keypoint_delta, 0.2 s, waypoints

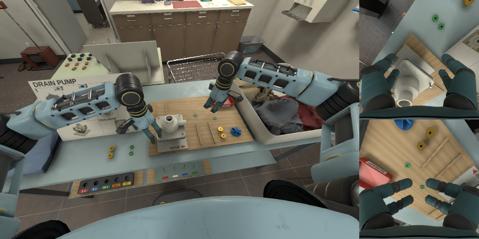R 169 441 383, 0 100 1, -66 1 -75, 21, tips 19 -18 109, 19 19 109, -19 19 109, -19 -18 109. L -135 438 250, 0 100 0, -78 0 62, 88, tips 19 52 131, 19 -52 131, -19 -51 131, -19 51 131. Base. Head -9 54. Camera 580, 0 82 58, 100 0 0

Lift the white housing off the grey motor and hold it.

R472469461481501502520500492t500500500i500500500m500500500r500500500 L560472537541501527461501474i500500500m500499500r500501500 B500500500
